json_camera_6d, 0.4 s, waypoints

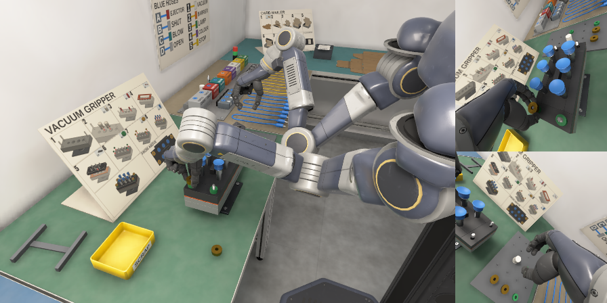R 66 -154 947, -1 82 57, -98 -12 16, 32, tips 15 23 124, 24 70 125, 7 70 126, -10 40 66, -21 39 60. L -94 70 731, 0 82 58, 45 52 -73, 19, tips 15 -29 124, 24 -63 125, 6 -63 126, -10 -40 65, -21 -39 58. Base. Camera 1411, 0 -82 -57
{"right": {"position": [0.066, -0.154, 0.947], "rotation": [-0.198, 0.562, -0.803, -0.980, -0.121, 0.157], "gripper": 0.032, "thumb": [0.015, 0.023, 0.124], "index": [0.024, 0.070, 0.125], "middle": [0.007, 0.070, 0.126], "ring": [-0.010, 0.040, 0.066], "little": [-0.021, 0.039, 0.060]}, "left": {"position": [-0.094, 0.070, 0.731], "rotation": [0.894, -0.256, 0.369, 0.449, 0.516, -0.730], "gripper": 0.019, "thumb": [0.015, -0.029, 0.124], "index": [0.024, -0.063, 0.125], "middle": [0.006, -0.063, 0.126], "ring": [-0.010, -0.040, 0.065], "little": [-0.021, -0.039, 0.058]}, "base": [0.000, 0.000, 0.000]}

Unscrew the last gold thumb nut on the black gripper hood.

{"right": {"position": [0.065, -0.154, 0.947], "rotation": [-0.199, 0.563, -0.802, -0.980, -0.121, 0.157], "gripper": 0.032, "thumb": [0.015, 0.024, 0.124], "index": [0.024, 0.070, 0.125], "middle": [0.007, 0.071, 0.126], "ring": [-0.010, 0.040, 0.065], "little": [-0.021, 0.039, 0.060]}, "left": {"position": [-0.093, 0.069, 0.731], "rotation": [0.588, -0.465, 0.662, 0.809, 0.340, -0.480], "gripper": 0.004, "thumb": [0.017, -0.049, 0.117], "index": [0.022, -0.053, 0.122], "middle": [0.006, -0.051, 0.122], "ring": [-0.010, -0.040, 0.060], "little": [-0.021, -0.040, 0.054]}, "base": [0.000, 0.000, 0.000]}
